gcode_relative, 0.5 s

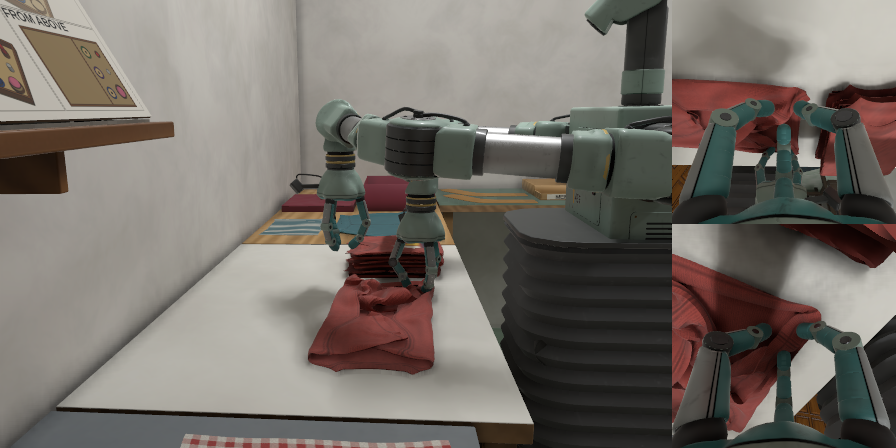R 394 -74 21, 0 0 -100, -99 13 0, 34, tips 0 -25 147, 22 12 147, -22 13 146. L 552 -74 105, 0 0 -100, 54 -84 0, 27, tips 0 21 147, 19 -11 146, -18 -11 146. Base. Camera 420 1055 368, 12 -97 -20, -99 -12 -2

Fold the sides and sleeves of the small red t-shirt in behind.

T1 G91 G1 X-3.0 Y0.3 Z-0.9 A0.0 B0.0 C0.0 S15.5
T1 M100 (thumb) 0.0 6.0 0.0
T1 M100 (index) -4.2 -2.4 0.1
T1 M100 (middle) 3.0 -1.7 0.1
